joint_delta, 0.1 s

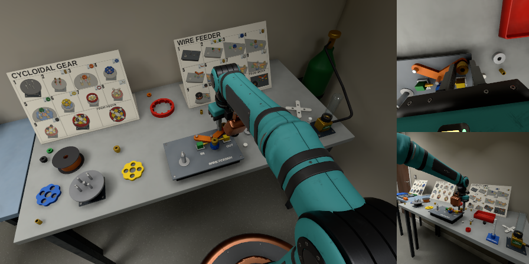R joints 0 -7 114 0 72 168, 575 -2 70, 0 0 -100, 21 -98 0, 32. Camera 16 186 734, 64 -10 -76, -22 -97 -6

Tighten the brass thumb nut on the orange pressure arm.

R500500500500500440507
